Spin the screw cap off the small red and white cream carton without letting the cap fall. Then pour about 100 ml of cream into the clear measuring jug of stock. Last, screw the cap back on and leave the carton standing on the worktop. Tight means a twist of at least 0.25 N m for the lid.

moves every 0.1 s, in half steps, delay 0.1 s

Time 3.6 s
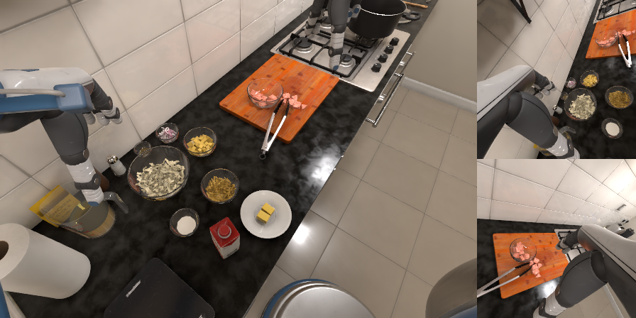C555 R555588402501600500485500599136t521484675i533648677m509649678r485557593l470556585e673517373 L444584313501600500514500401136t521515675i530352677m506351678r482350673l460353646e447605210

R502506480501516501500t500509501i500491500m500491500 L518522484507494487500t500491501i500509501m500509500r500509500l500506503e527510457
R501510473501524501500t500510501i500493499m500490500 L522534477509490481500t500490500i500509500m500510500r500510500l500506503e541520442
R499514466500532500500t500510500i500496498m500490500 L529544469512488476500t500490500i500509500m500510500r500510500l500506503e561532431
R500516462499536499500t500510500i500495499m500490500 L533552468515484470500t500490500i500510500m500510500r500510500e586554441
R500520459500538497500t500510500i500492500m500490500 L536556465514484467500t500490500i500510500m500510500r500510500l501505502
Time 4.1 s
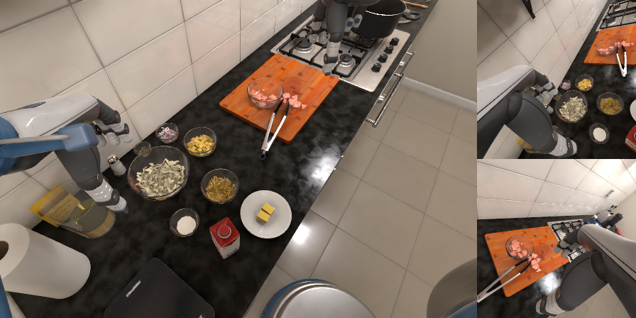C555 R554591397499600500505500600113t522500677i534635678m509634678r485557593l470556585e668518373 L450592309516598508522504403112t522500677i530367678m506366678r482366673l460362651e456608198

R500520459500538497500t500510500i500491500m500489500 L537558466516484466500t500490500i500510500m500511500r500510500l501507503
R500520459500540497500t500510500i500490500m500489500e438500499 L537560466514484467500t500497500i500501500m500501500r500505500l500508503
R500520459499540499500t500509500i500490500m500489500e436480495 L537560466514482467500t500484500i500507500m500504500r500505500l500509502
R500518459499540499500t500508500i500490500m500490500e432464491 L538560465514484467500t500499500i500502500r500502500l500507501
R500518459500538497500t500508500i500490500m500490500e433466489 L538560465514484467500t500499500i500503500m500505500r500503500
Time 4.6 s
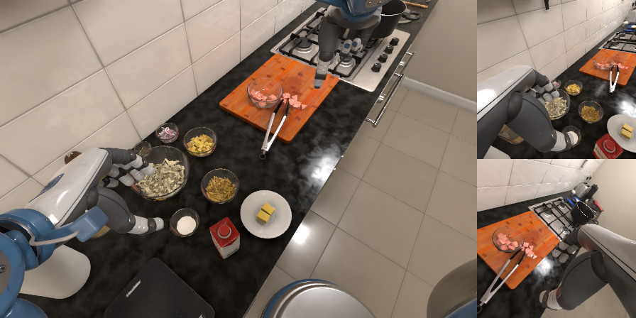C555 R554597386499600500542500591078t522516677i534617678m509614678r485557593l470556585e653517373 L461608301543586527540508409083t522483677i530380678m506378678r482378673l461376655e494629187

R500518459500538497500t500509500i500489500m500490500e432472488 L538560465514484467500i500501500
R499520460499538499500t500509500i500489500m500489500e437478488 L538562465513484468500r500501500
R499518460499540499500t500509500i500489500m500489500e437474485 L540562466515484470500
R500518459499540499500t500510500i500495500m500495500e439474484 L540562466515484470500
R500518459499540499500t500504500i500495500m500497500e441482484 L540560466514484467500e621502490
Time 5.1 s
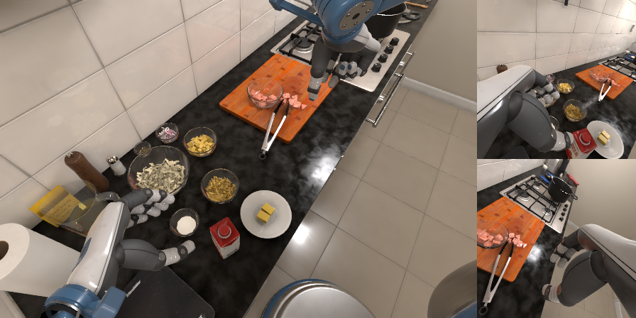C555 R553602377499600501567500574049t522529677i534601678m509599678r485557593l470556585e641511371 L470622295558569543554507416085t522486677i530380678m506380678r482380673l461377655e523635184

R499518460499538499500t500504499i500496500e456518494 L540560466513484468500e599480464
R500516465499534499500t500503499i500498500m500498500e472554504 L536556471512486473500e576466448
R502514469499528499500t500513497i500495499m500494498r500500497l500500497e485574508 L530546474511488477500e555464450
R501510479499520499500t500502500i500499500m501500500r500500501l501500500e492564506 L522530482508492483500e534472464
R502508486497514500500t500504499i500497499m500498499r501500500l500500499e493548504 L515518487504494490500e516480474
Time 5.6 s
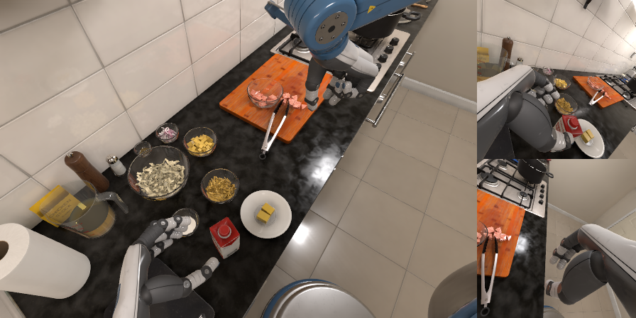C555 R553606369500600501586500551032t522541675i534595678m509594677r486557592l470556583e633517370 L478634288566548557564502424085t522486677i530381678m506380678r482380673l461377655e548630176

Rt500495501i500502500m500503501r500500502l500500501e496526502 L507506493501498496500e502490486
R501500496500502500500
Ri500502501
hold
hold
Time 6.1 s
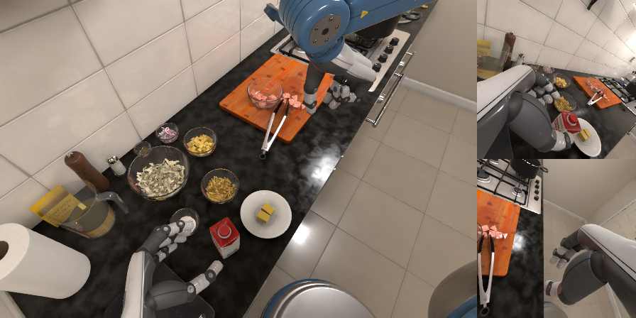C555 R553608368500600500588500548039t522536676i534597678m509597678r486557594l469556584e632523371 L479636287567545559566500425085t522486677i530381678m506380678r482380673l461377655e550628172

hold
R504496498
R506496497 L506496497
R506496497
R506496497
hold
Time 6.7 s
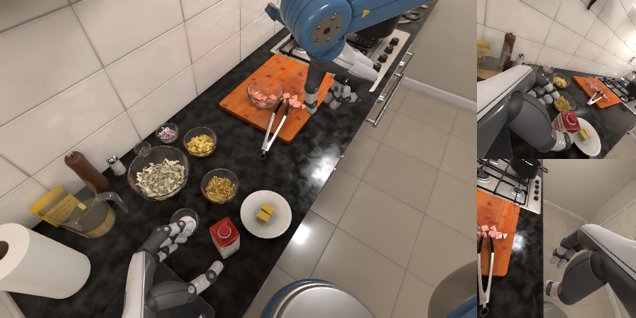C555 R553607367500600500588500548039t522536676i534597678m509597678r486557594l469556584e633523371 L480636287567546558566500424085t522486677i530381678m506380678r482380673l461377655e551627172

hold
hold
R503498497500506500500 L504500501e496496493
R503498497500510500500 L509506505e494490483
R503498497500518500500 L516514509e492482473
R503498497500522500500 L520520513e490478469
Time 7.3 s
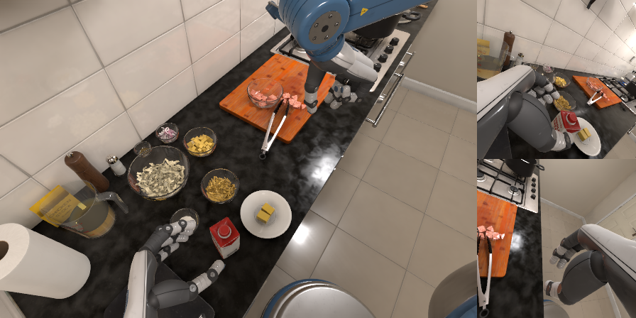C555 R553607367500600500591500541039t522536676i534597678m509597678r486557594l469556584e632524371 L481637289567546558565500424085t522486677i530381678m506380678r482380673l461377655e549625169

R503498497499528499500e487504496 L523526516500498500500e489476468
R503498500500530500500 L526530519e488478469
R503498500500532500500e487498496 L528532520e486480471
R504498498499532501500 L529530522e484480474
R503498497499532501500e491500497 L529530522500498500500e481480477
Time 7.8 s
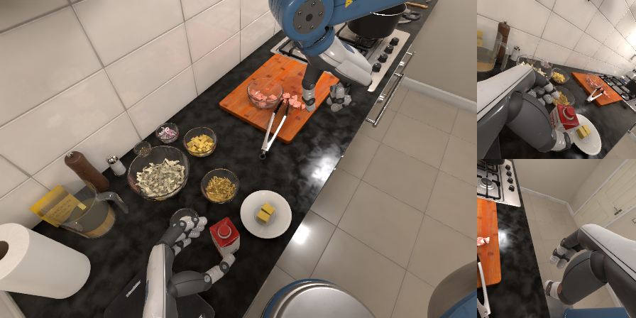C555 R553607367500600500598500519039t522536676i534597678m509597678r486557594l469556584e630524370 L486645293567545558566500424085t522486677i530381678m506380678r482380673l461377655e547621162

R504498498500532500500 L528530520t500499500i500501500m500502500r500502500l500502500e481482479
R503498500500532500500 L523528519t500496500i500504500m500505500r500505500l500506500e490494493
R501498499497532500500 L520524516m500505500r500505500e502504504
R503498497497530500500 L516516512t500496500i500504500m500505500r500505500l500505500e499502501
R504498498500530500500 L513510507t500496500i500505500m500505500r500505500l500505500e488494492
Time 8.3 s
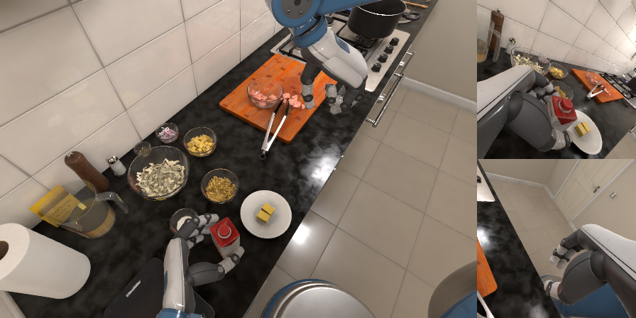C555 R553607367500600500599500488039t522536676i534597678m509597678r486557594l469556584e629526370 L492652299567545559566500425076t522483677i530385678m506386678r482385673l461384655e544618159

R504498498500532500500 Lt500496500i500505500m500505500r500505500l500505500e478488485
R503498497500532500500 L501500499t500496500i500505500m500505500r500505500l500505500e475490485
R503498497499532501500 Lt500496500i500505500m500505500r500505500l500505500e480494492
R501498499499532501500 L500498500t500496500i500506500m500505500r500505500l500505500
R503498500499532501500 L501496501t500496500i500506500m500505500r500505500l500505500
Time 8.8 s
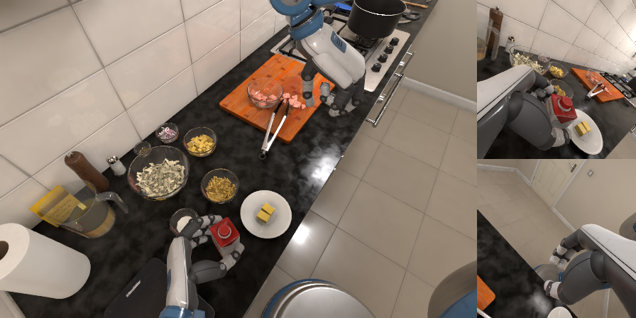C555 R553607367500600500593500463039t522536676i534597678m509597678r486557594l469556584e630529370 L492653299567545559566500425063t522477677i530392678m506393678r483393673l461391655e540616156

R504498498500530500500 Lt500495500i500506500m500505500r500505500l500505500
R504498498500530500500 Lt500495500i500506500m500505500r500505500l500505500
R503498497500532500500e507490501 L501498499t499500500i500506500m500505500r500499500l500505500
R503498497499532501500e507472501 Li500506500m500499500r500499500l500505500
R503496497500528503500e506458500 Lt500490498i500504499m500502499r500502500l500504500
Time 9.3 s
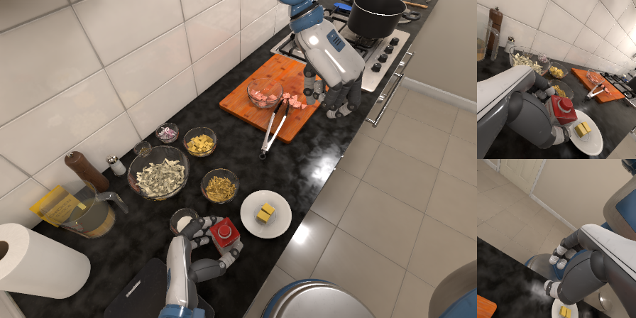C555 R553607367501600500579499438039t522536676i534597678m509597678r486557594l469556584e632530371 L492653300567545559566500425053t521475677i530401679m506399678r482397673l461400655e540615156

R504498498499522501500e504466498 Lt502473495i500510497m500506498r500503499
R504496498499516501500 Lt503460489i499518494m500510497r500505499
Lt503458488i499521494m500511497r500506499
Lt503459488i499523494m500513496l500501500
hold
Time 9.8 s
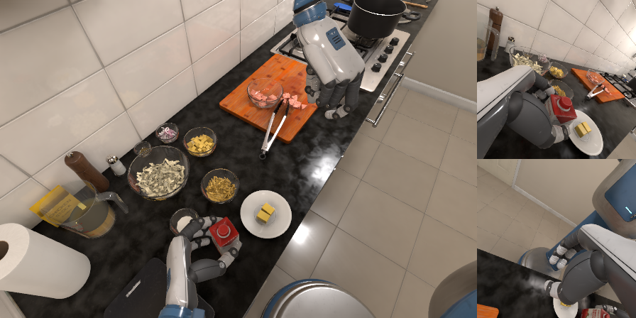C555 R553607367500600500569499427039t522536676i534597678m509597678r486557594l469556584e634523371 L492653300567545559566500425048t522470676i529401678m506399678r482398673l461403655e540616156

hold
Lr501506499
hold
hold
R501500499500504500500 L503492497
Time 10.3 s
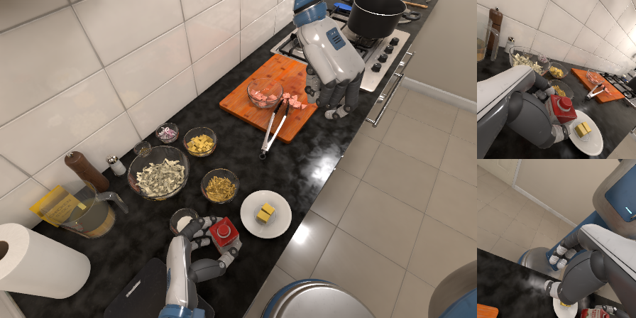C555 R553607367500600499569500428039t522536676i534597678m509597678r486557594l469556584e634523371 L492653300567545559566500425048t522470676i529401678m505400678r482398673l461403655e540616157

R500500497500510500500 L503484500
R500502494500518500500e500498500 L504466504
R498504493500524500500 L506450514
R498506493501530501500 L512436528
R497510492500536500500 L520432546t501459488e461506507
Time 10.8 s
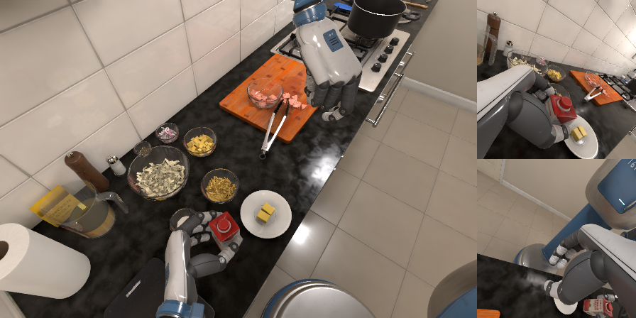C555 R552608367501600500556500417039t522536676i534597678m509597678r486557594l469556584e635523371 L493644303567546559566500425048t523470676i529401678m505400678r482399673l461403655e537615155

R497510492499538501500 L530442567e425500504
R495510490499538501500 L538456582e387494504
R494510492500538503500 L545472592e395512525
R494510489500540503500 L553480596503502500500e431540556
R495510490500540503500 L560490594e480564577
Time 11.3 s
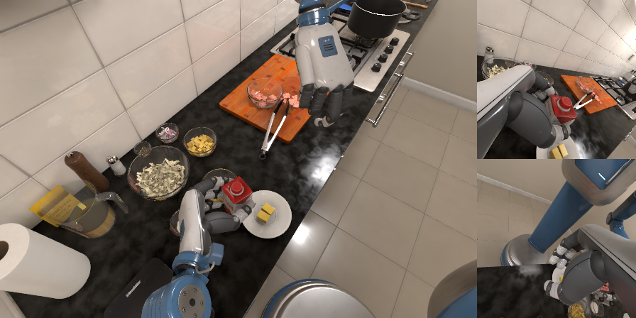C555 R550611365501600500529500404039t522536676i534597678m509597678r486557594l469556584e640526372 L501635321568545558565499424048t522470676i529402678m505400678r482399673l461403655e519615157

R498508490499538501500 L568498588e494562579
R498510490499538501500 L578508581499500501500e507558575
R497510489500538503500 L583516575e505550571
R494512489500540503500 L584522571501502501500e511546568
R494512489499540504500 L586526567501502501500e508540565
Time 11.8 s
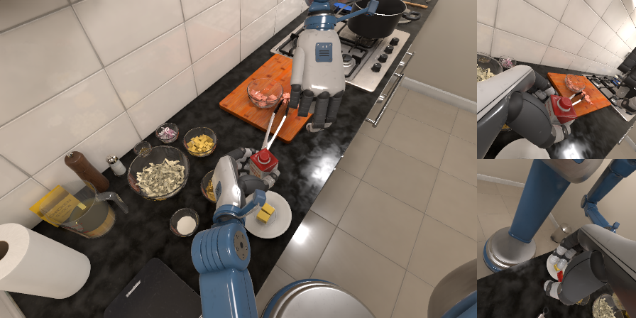C555 R549614363501600500495500400039t522536676i534597678m509597678r486557594l469556584e648527374 L519637343569545557564499423048t522470676i529402678m505400678r482399673l461403655e516629175

R494514489499538504500 L583530561e503534561
R495518487500538503500 L580532553t500459488e503530555
R495520487500538503500 L569536540500502500500e497522544
R495522487500538503500 L558536529e504516534
R494522489500540503500 L542534517e511512524
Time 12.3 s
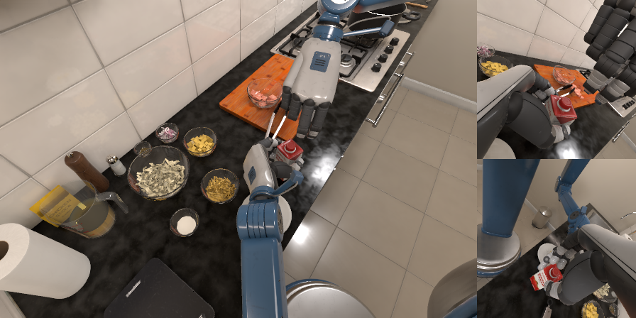C555 R546619361501600500462500408039t522536676i534597678m509597678r486557594l469556584e656528374 L538646356570545556562500422048t522470676i529402678m505400678r482399673l461403655e517636188

R494524489500538503500 L529532508e517510514
R494518489500534503500 L517524502e512506508
R498516490500528503500 L508516500
R498510493500520503500 L503508497
R500506494500512503500
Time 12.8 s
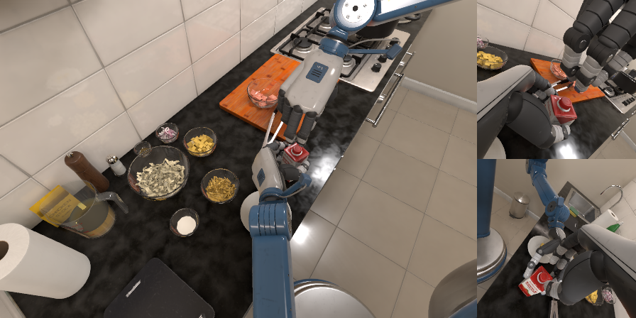C555 R544625359501600500435500424039t522536676i534597678m509597678r486557594l469556584e662527374 L543652359570545556562500422048t522470676i529402678m505400678r482399673l461403655e519637190

R501502496 L501500499
hold
hold
hold
R501508499501510501500
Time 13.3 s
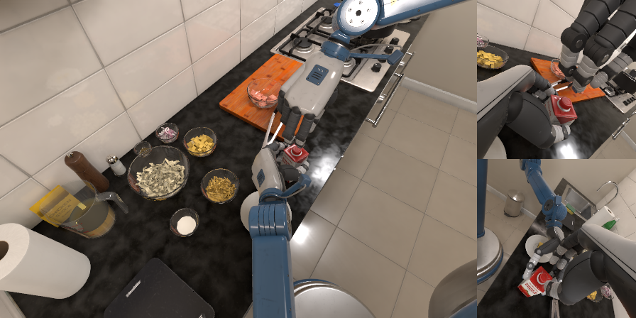C555 R544626359500600500433500425039t522536676i534597678m509597678r486557594l469556584e663527374 L543653359570545556562500422048t522470676i529402678m505400678r482399673l461403655e519637190

R500518497501520501500 L501496499
R500530497500528500500
R500534497500534500500
R499536499501536501500
R498532496500536503500
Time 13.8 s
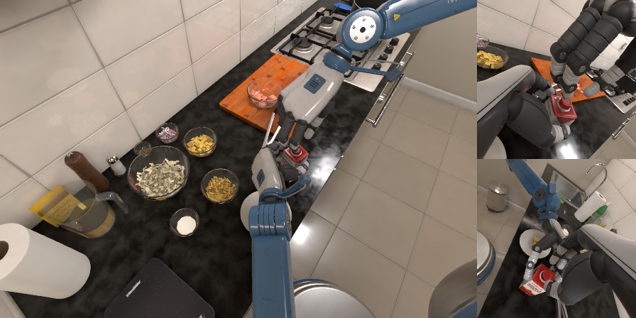C555 R543633359501600500419500441039t522536676i534597678m509597678r486557594l469556584e664526374 L543653359570545556563500422048t522470676i529402678m505400678r482399673l461403655e519637190

R500526497500532503500
R503522497501526501500
R503516497501516501500
R503516494501506501500
R503512497
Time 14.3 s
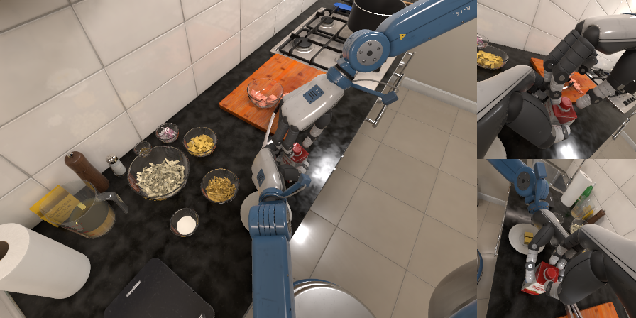C555 R543640358500600500408500460039t522536676i534597678m509597678r486557594l469556584e661520374 L543652359570545556562500422048t522470676i529402678m505400678r482399673l461403655e519637190

R501510499
R503506500
R503504497
hold
R503500497
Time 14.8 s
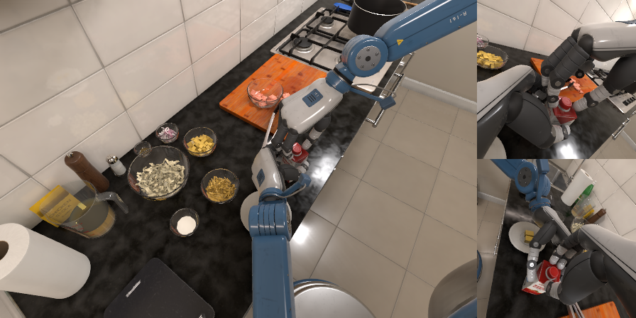C555 R543641358500600500408500460039t522536676i534597678m509597678r486557594l469556584e661521374 L543652359570545556562500422048t522470676i529402678m505400678r482399673l461403655e519637190

hold
hold
R504492498
R503486497t500501501i500498500m500499501
Rt500504501i500494500m500495500
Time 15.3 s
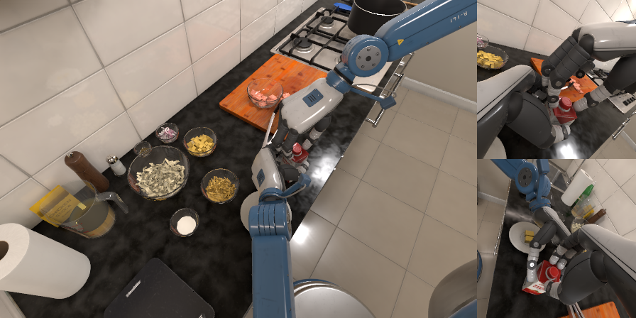C555 R543641359500600500408500460038t522536676i533596678m509597678r486557594l469556584e661520374 L543652359570545556562500422048t522470676i529402678m505400678r482399673l461403655e519637190

Rt500505500m500494500
Rt500506500i500494500m500494500
Rt500505500i500494500m500495500 Lt500460488m501512497r500506498
Rt499504500i500494500m500494500
Rt499505500i500494500m500494500
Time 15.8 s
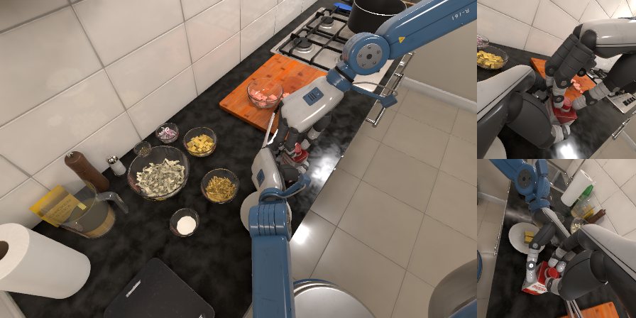C555 R543640358500600500408500460023t522543677i534588679m509588678r486557594l469556584e661520374 L543652359570545556562500422048t521470676i529402678m505400678r482399673l461403655e519637190

Rt500501500i500499500m500494500
Rt500503499i500497499m500499499
Rt501517495i498490497m500493497r500501498l501500498
Rt503529490i497485495m499488494r500500496l501501496
Rt503530490i497484495m499487494r500500496
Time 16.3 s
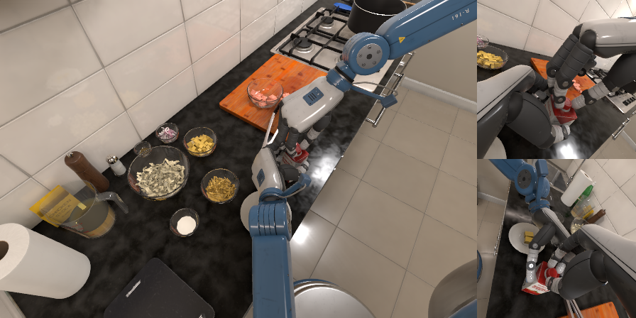C555 R543640358500600500408500460017t521546677i534585679m509584678r486557592l470556582e661520374 L543652359570545556562500422048t521470676i529402678m505400678r482399672l461403655e519637190

Ri497484494m499487494r500500496l501501496
Ri497483494r500500496l501501497
R501500499r500501496l501501497
Rt503529490i497484494r500501496l500501497
R503502500
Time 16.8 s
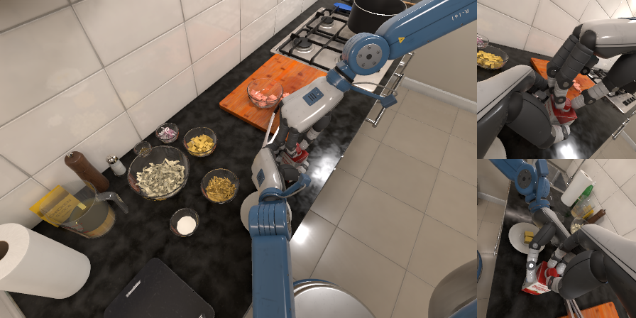C555 R543640358500600500408500460016t521546677i534584678m508583678r486558585l470558577e661520374 L543652359570545556562500422048t521470676i529402678m505400678r482399672l461403655e519637190

Rt503533487i496482493m500486493r500501496l500501497
R504502498t504535487i496481493m499485493r500501496l500501497
R503502497500492500500t504538484i496479492m499483492l500501497
R501504499500484500500t504540483m499482491r499502498
R501504499500474500500i495478492
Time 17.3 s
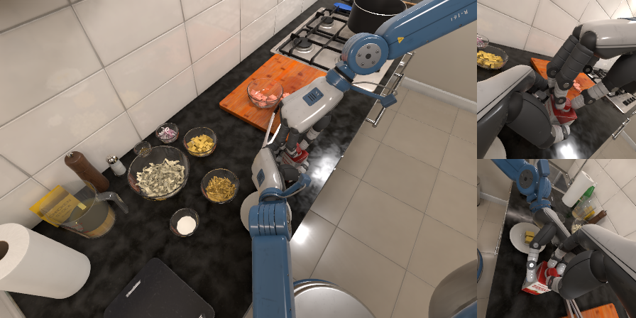C555 R543640358500600500410500457015t522547676i535584678m508583677r486559580l469559573e661521374 L543652359570545556563500422048t521470676i529402678m505400678r482399672l461403655e519637190

R504502498500464500500r499502499
R504504498500462500500
R503504497500464500500
R503502497501468499500t499539484i496475490m500484493
R503502497501472499500
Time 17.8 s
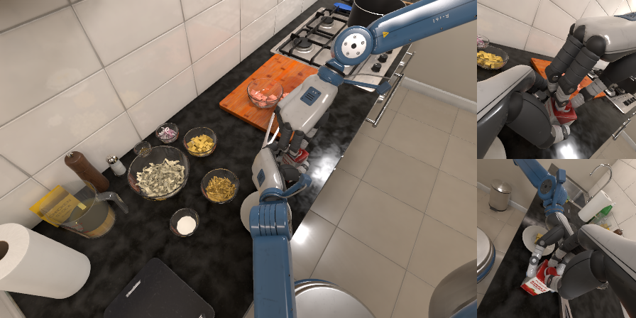C555 R543640359499600500427499432015t526547676i533587679m508580677r485561579l469560572e661534374 L543653359569545556563500422048t521471677i529402678m505400678r482399672l461403655e520637190

hold
Rt495539484m499487494
hold
hold
R504504496500496500500t494539484
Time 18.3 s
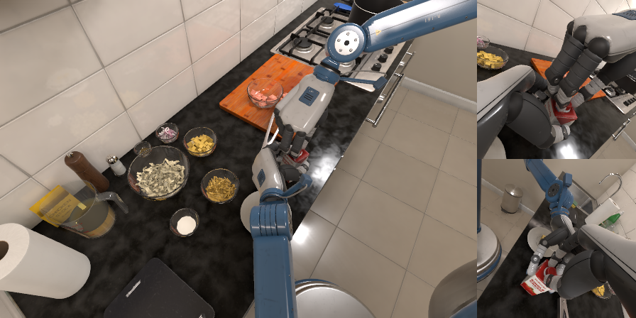C555 R543640359499600500431500427014t528547676i533587679m508579677r485561579l469560572e660536374 L543653359569545556563500422048t521471677i529402678m505400678r482399672l461403655e520637190

hold
Rt493539484m500488494
Li500522494m501512496r500505499
R506502497501492499500t492539484
R504502496501482499500
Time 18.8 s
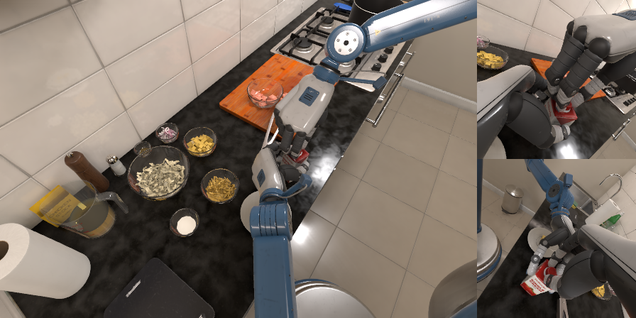C555 R543640359499600500433500426014t527547676i533587679m509579677r485561579l469560572e660536374 L543653359569545556563500422048t521471677i529402678m506401678r482399672l461403655e520637190

R505504494500472500500t491538484m499489494
R505504494500468500500
R507504493500474497500t489538484
R504502493500484497500
hold
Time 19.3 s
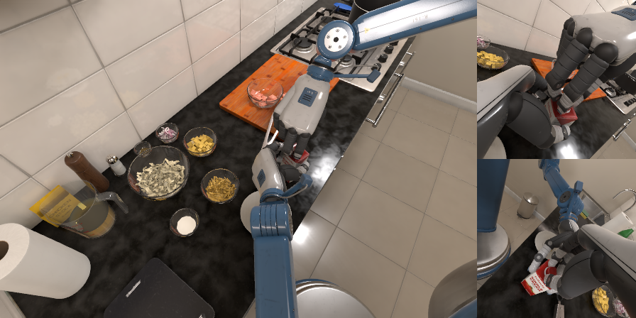C555 R543640358500600500448500415013t528548676i533587679m507579676r485561579l469560572e655539374 L543653359569545557563500423048t521471677i529403678m506401677r482400672l461403655e521637190

Rt487537484
hold
R505502494500494500500
R505502494500486500500t486537483m501490495
R507502493500474500500
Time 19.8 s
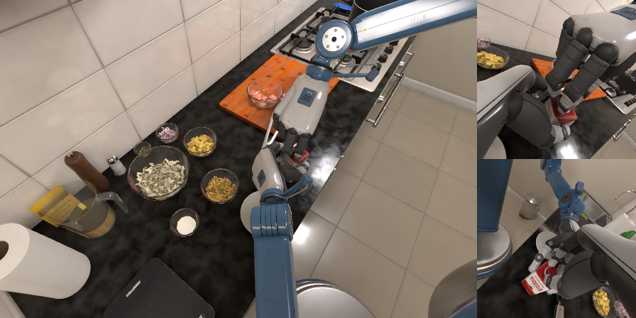C555 R543640358500600500449500414013t527548676i533587679m507579676r485561579l469560572e655539374 L543653359569545557564500423048t521471677i529403678m506401677r482400672l461403655e521638190

R508502494500468500500
R508504494499468499500t485537483
R507502496500478497500t507527490i496472489m500492497 Lt502457487i500520494m500510497
R507502501t519521493i498484494m499486494
Rm499484492
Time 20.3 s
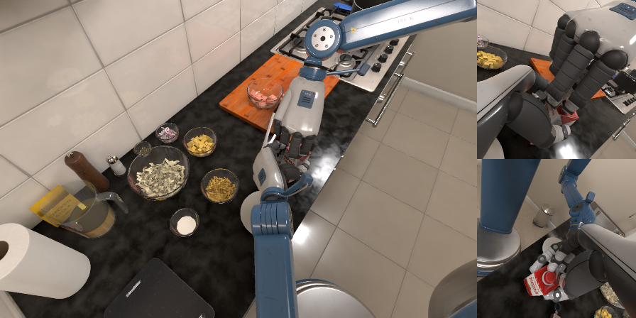C555 R543641357499600500468499405000t507566669i533573675m509579676r485561579l469560572e650542374 L544652359569545556563500422048t522471677i530402678m506401677r482400672l461403655e521638190

Rt517522491i497487495m498482492
hold
Rt515517494i497489496m498484493r500500501l501499501
Rt511499501i499503499m500497497r500499502l501499502
Rt507478506i501513501m500511500r500498507l501498506
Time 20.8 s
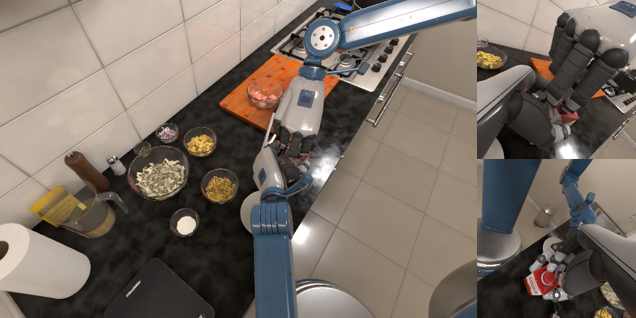C555 R543640357499600500468500405000t509566670i532574676m509580677r486560580l469559573e650541374 L544652359570545556563500422048t522471677i530402678m506401677r482400672l461403655e520638191

Rt506470507i502520502m500516501r500497512l501498507
Rt508466507i501520502
Rt511466506i500517502r500499506l500499502
Rt516480502i500505500l500500502
Rt506498501i500499500l500500502
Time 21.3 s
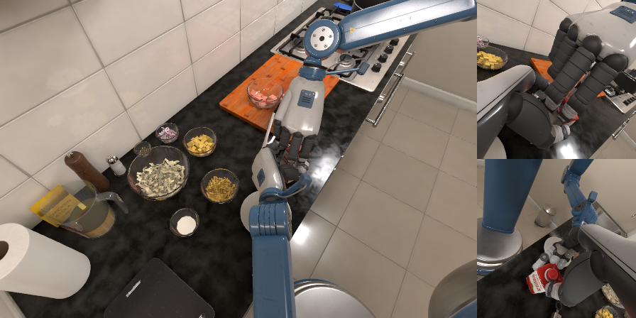C555 R544641358500600500468500405046t520530677i533599678m509597678r486557593l469556580e650541374 L543652359570545556563500422048t521471677i530402678m506401678r482399672l461403655e519637190

R503496497t500507500l500500502
Rt497510499i500498500l501500502
R503496497 Lt500479495i499511497m500506498r500502500
R503496497l501499501 Lt501500500i500501500m500501500r500501500
Rl500499501 Lt500501500i500499500m500499500r500499500l500499500
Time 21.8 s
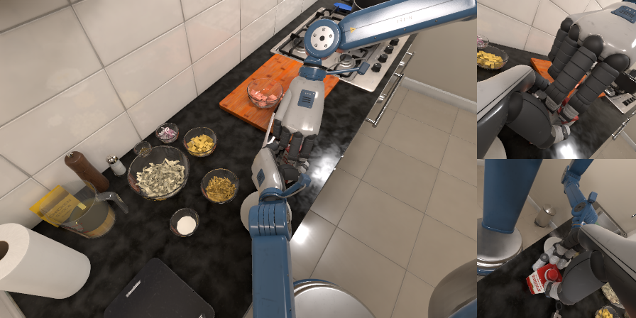C555 R544641358500600500468500405039t522536676i534597678m509597678r486557594l470556584e650541374 L543652359570545556563500422050t521472677i530402678m506400678r481399673l461403655e519637190

hold
Lt500499500i500499500m500499500r500499500l500498500
Li500499500m500499500r500499500l500498500
Lt500503500i500495500m500495500r500495500l500494500
Lt501504500i500491500m500492500r500492500l500488500
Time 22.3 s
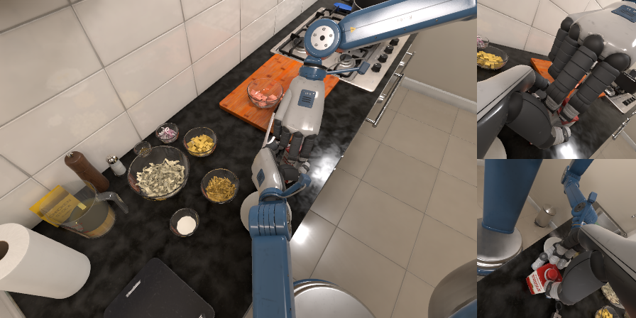C555 R544641358500600500468500405039t522536676i534597678m509597678r486557594l469556584e650541374 L543652359570545556562500422054t521474677i530399678m506398678r481397673l461401655e519637190

Lt501507499i500490500m500490500r501489500l500486500
Lt500504500i500493500l500489500
Lt500501500m500497500r500497500
Lr500501500
R503496497
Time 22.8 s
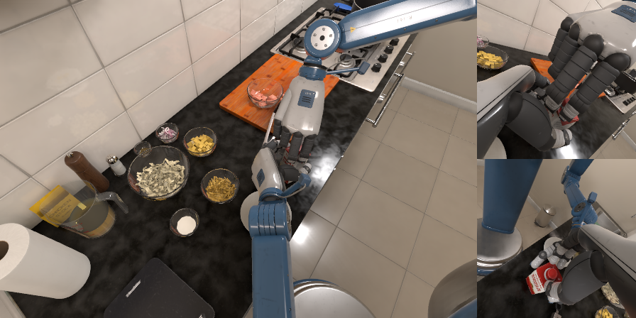C555 R544641358500600500468500405039t522536676i534597678m509597678r486557594l469556584e650541374 L543652359570545556562500422071t521480677i530388678m506387678r482386673l461384655e519637190

R503492497
R501488499
R503486500500504500500
R503482500500508500500
R501476501501510501500
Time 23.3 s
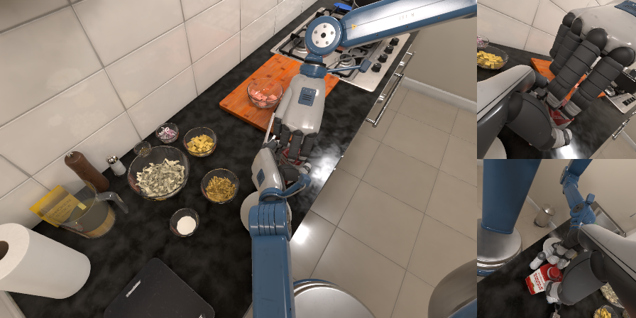C555 R544639358500600500467500406039t522536676i534597678m509597678r486557594l469556584e650540374 L543652359570545556562500422071t521480677i530388678m506387678r482387673l461384655e519637190

R499470501501512501500
R499470501500514500500
R500474500499514501500
R500480500499510501500
R503486500
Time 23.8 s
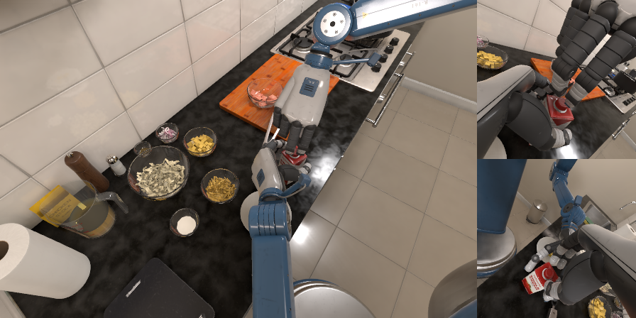C555 R543632359500600500456500410039t522536676i534597678m509597678r486557594l469556584e654535374 L543652359570545556562500422071t521480677i530388678m506387678r482387673l461384655e519637190

R503494497500502500500
hold
hold
hold
R500504494 L501498496500502500500t500498500i500502500m500502500r500502500l500502500
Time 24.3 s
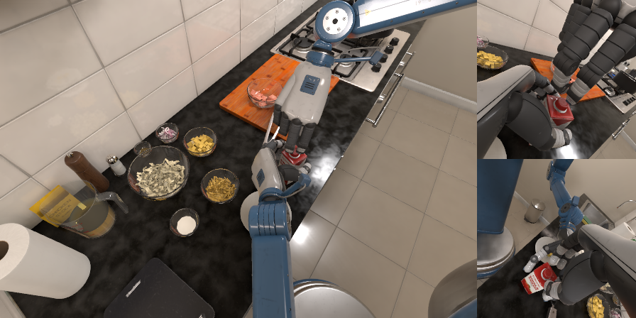C555 R543632358500600500455500411039t522536676i534597678m509597678r486557594l469556584e654535374 L543652359570545556562500422071t521480677i530388678m506387678r482387673l461384655e519637190

R498510493 L498498496500504500500t500495500i500505500m500505500r500505500l500505500
R495514490 L494500492500506503500t500495500i500505500m500505500r500505500l500505500
R494512492 L491500492500506503500t500495500i500506500m500505500r500505500l500505500
R496510493 L493500490500506500500t500496500i500506500m500505500r500505500l500505500
R500508494 L496500493500506500500t500496500i500506500m500505500r500505500l500505500
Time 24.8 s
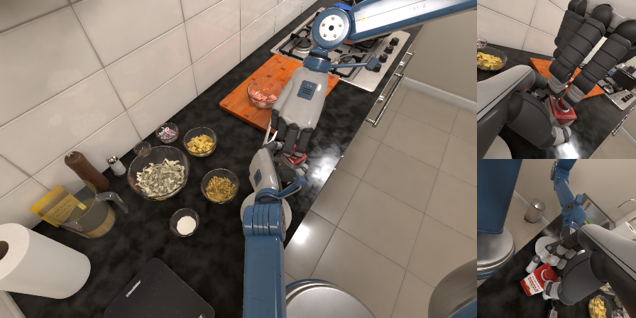C555 R541635357500600500455500411039t522536676i534597678m509597678r486557594l469556584e653537374 L542653357571546553559500420058t522474677i530395678m506394678r482393673l461391655e513636190

R503510497 Lt500501500i500506500m500505500r500505500l500505500
R503512497 Li500506500m500505500r500505500l500505500
R503516497 Li500501500m500505500r500505500l500505500
R503516497 Lt501483497i500507498m500502499r500505500l500505500
R503516497 Lt502466493i499514496m500504498r500503499
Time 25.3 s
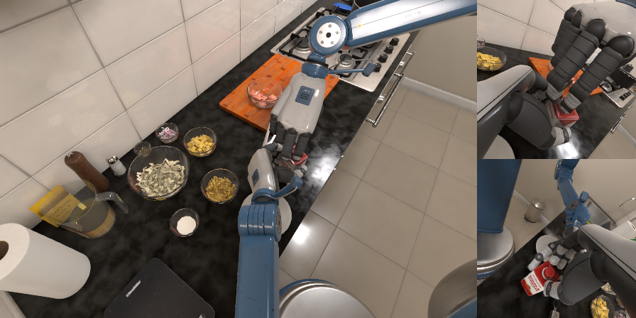C555 R541638357500600500455500411039t522536676i534597678m509597678r486557594l469556584e652539374 L541653357573546551558500418053t522475677i530401678m506401678r482401673l461399655e508635190

R501514499 Lt503456488i499521494m500508497r500505499
R501512499 Lt502459488i499522494
R503508500 Lt502459488i499525493m500511497l500502500
Lr501506498
R504502498 Lm501511497r501507498
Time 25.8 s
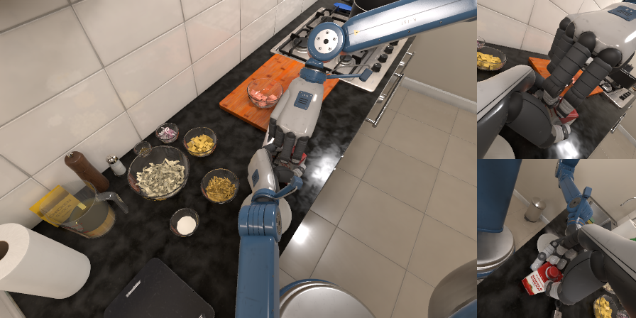C555 R541641357500600500455500411039t522536676i534597678m509597678r486557594l469556584e651541374 L541653357573546551558500418048t522470677i530401678m505400678r482401673l461403655e508635190

hold
hold
R503494497
R503488497i500499500m500498500
R503488497t500503500i500496500m500495500
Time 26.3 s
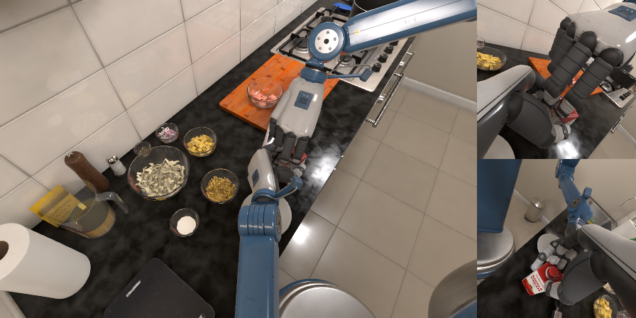C555 R541641357500600500455500411039t522536676i534596678m509597678r486557594l469556584e652541374 L541653357573546551558500418048t523470677i530401678m506401678r482401673l461404655e507635190

R503492497i500496500m500495500
Rt499503500i500496500m500495500
R501500499t499503500i500496500m500495500
R501502499i500496500m500495500
Rt500503500i500496500m500495500
